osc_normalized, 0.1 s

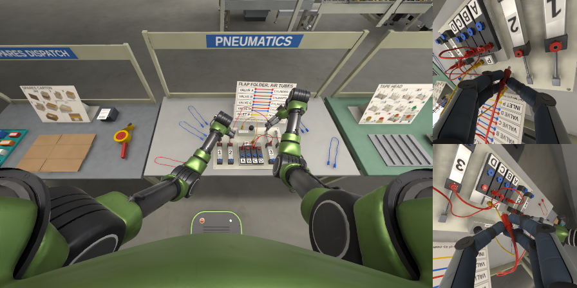R 625 -312 238, -19 53 -83, -52 66 54, 0, tips 0 -8 143, 12 14 147, -12 3 144. L 622 -93 152, 12 -51 -85, 44 80 -41, 3, tips 0 11 144, 12 -10 147, -12 -8 146. Base. Head 0 60. Camera 104 -3 937, 50 0 -87, 0 -100 0

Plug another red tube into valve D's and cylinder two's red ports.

[-0.052, 0.017, -0.137, -0.013, -0.094, 0.012, 1.00, 0.000, 0.000, 0.000, 0.000, 0.000, 0.000, 0.000, 0.000, 0.000, -0.010, -0.003, -0.030, -0.016, -0.113, 0.002, 1.00, 0.000, 0.000, 0.000, 0.000, 0.000, 0.000, 0.000, 0.000, 0.000, 0.000, 0.000, 0.000, 0.000, 0.000]
